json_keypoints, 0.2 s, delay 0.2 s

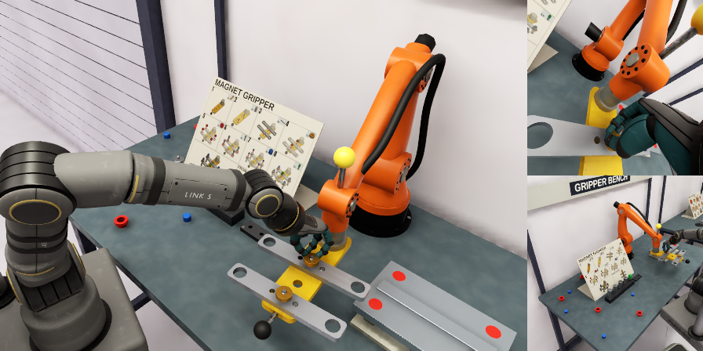R 498 -158 172, 1 -1 -100, 98 -17 1, 5, tips 14 34 101, 18 44 102, 2 59 106. Base. Camera 123 -597 782, 42 68 -60, 86 -52 1
{"arm": {"points": [497.9, -157.1, 292.3, 486.3, -155.7, 172.3, 510.7, -160.0, 172.4], "thumb": [13.7, 34.1, 100.7], "index": [17.6, 43.8, 101.7], "middle": [1.9, 59.2, 105.5]}, "base": [0.0, 0.0, 0.000]}

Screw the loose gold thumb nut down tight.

{"arm": {"points": [498.3, -158.7, 285.8, 484.5, -156.6, 165.8, 511.5, -161.4, 165.7], "thumb": [12.9, 30.1, 102.7], "index": [17.7, 50.8, 104.5], "middle": [3.8, 52.1, 104.5]}, "base": [0.1, -0.1, 0.000]}
